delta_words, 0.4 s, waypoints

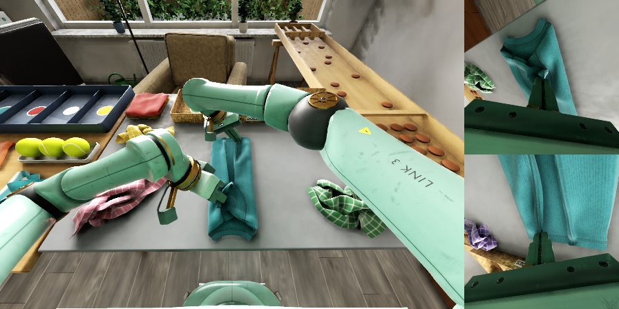R 16 402 397, 48 87 10, -88 48 0, 2. L -32 392 166, 48 88 1, -75 41 52, 3. Base. Head 0 52. Camera 1206, 0 78 62, 100 0 0

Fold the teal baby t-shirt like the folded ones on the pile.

R up 2 open 14 L left 1 up 2 tipaway 0 open 15 B500500500 E500500
